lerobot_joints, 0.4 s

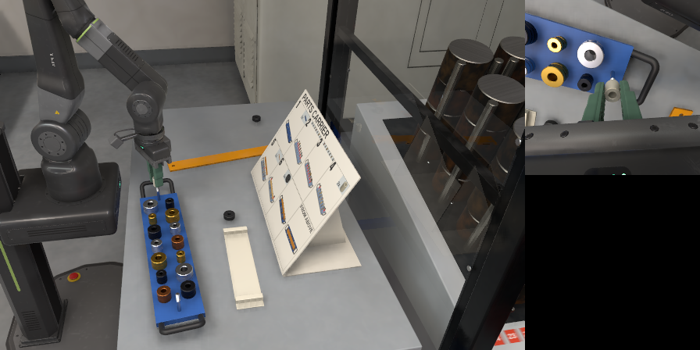R joints 15 13 123 0 44 -42, 296 -131 90, 0 0 -100, -45 89 0, 18. Torso joints 416. Base. Camera 370 -1166 824, 16 80 -58, 98 -18 2
{"j1.pos": 15.1, "j2.pos": 12.7, "j3.pos": 123.0, "j4.pos": 0.0, "j5.pos": 44.3, "j6.pos": -42.1, "grip.pos": 17, "t1.pos": 415.8, "forward.pos": 0.0, "left.pos": 0.0, "turn_left.pos": 0.0}

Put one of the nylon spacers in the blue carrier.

{"j1.pos": 15.0, "j2.pos": 14.3, "j3.pos": 123.9, "j4.pos": 0.0, "j5.pos": 41.8, "j6.pos": -42.1, "grip.pos": 0, "t1.pos": 415.8, "forward.pos": 0.0, "left.pos": 0.0, "turn_left.pos": 0.0}
